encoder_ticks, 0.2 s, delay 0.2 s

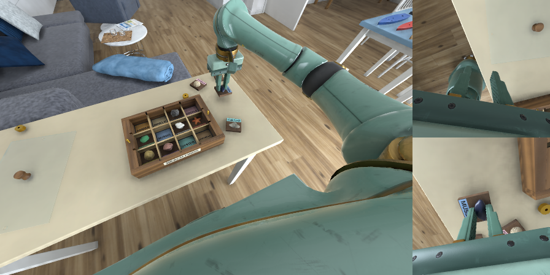R joints 78 40 -55 91 120 -135 -85, 572 -263 860, 1 1 -100, 6 100 1, 19. L joints 142 100 -103 132 -137 147 -146, 320 422 977, 0 -1 -100, 84 -54 0, 36. Torso joints 213. Base. Camera 184 -27 1229, 46 -20 -86, -40 -92 0
2934,2508,1428,3080,3411,513,1076,19,3665,3187,882,3555,494,3726,382,36,213,0,0,2048

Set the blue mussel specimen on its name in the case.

2994,2512,1378,3091,3467,502,1193,0,3665,3188,883,3556,494,3726,381,36,213,0,0,2048
